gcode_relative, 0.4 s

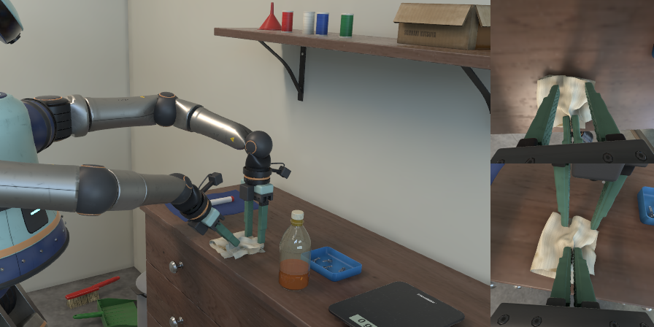R 477 292 28, 45 54 -71, 77 -64 0, 4. L 524 333 31, 0 -2 -100, 75 -66 1, 39. Camera 727 -935 581, -17 95 -28, 98 19 3

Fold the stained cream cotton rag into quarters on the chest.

T1 G91 G1 X-5.9 Y-0.5 Z-7.4 A0.0 B0.0 C0.0 S6.0
T2 G91 G1 X5.9 Y0.4 Z17.2
